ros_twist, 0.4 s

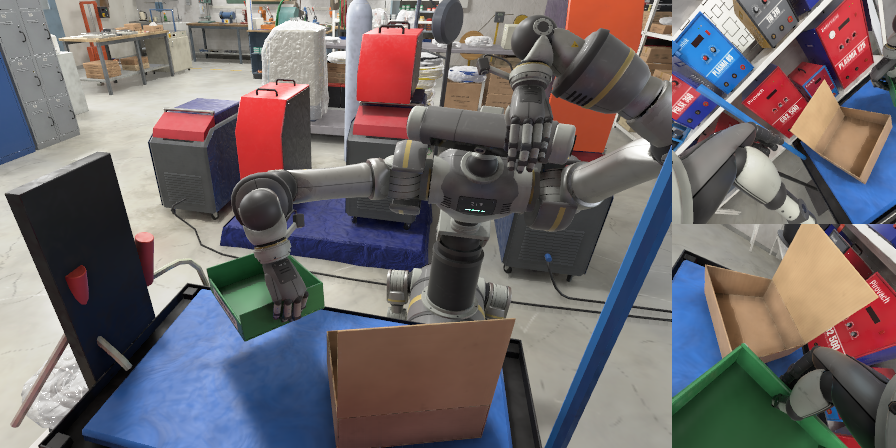R 679 -343 1011, -14 -15 -98, 62 76 -20, 0, tips 12 32 104, 18 45 106, 3 45 104, -10 43 103, -23 42 92. L 508 11 1291, 0 0 -100, -100 0 0, 81, tips 13 10 103, 18 -89 104, 3 -89 105, -11 -90 102, -24 -88 86. Camera 1238 -120 1535, -85 -21 -49, -24 97 1

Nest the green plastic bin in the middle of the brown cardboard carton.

right_twist: {linear: {x: -0.053, y: 0.143, z: 0.010}, angular: {x: 0.02, y: 0.01, z: 0.59}}
right_gripper: {position: 0.000}
right_thumb: {thumb_x: 0.000, thumb_y: 0.000, thumb_z: 0.000}
right_index: {index_x: 0.000, index_y: 0.000, index_z: 0.000}
right_middle: {middle_x: 0.000, middle_y: 0.000, middle_z: 0.000}
right_ring: {ring_x: 0.000, ring_y: 0.000, ring_z: 0.000}
right_little: {little_x: 0.000, little_y: 0.000, little_z: 0.000}
left_twist: {linear: {x: 0.000, y: 0.000, z: 0.000}, angular: {x: 0.00, y: 0.00, z: 0.00}}
left_gripper: {position: 0.081}
left_thumb: {thumb_x: 0.000, thumb_y: 0.000, thumb_z: 0.000}
left_index: {index_x: 0.000, index_y: 0.000, index_z: 0.000}
left_middle: {middle_x: 0.000, middle_y: 0.000, middle_z: 0.000}
left_ring: {ring_x: 0.000, ring_y: 0.000, ring_z: 0.000}
left_little: {little_x: 0.000, little_y: 0.000, little_z: 0.000}
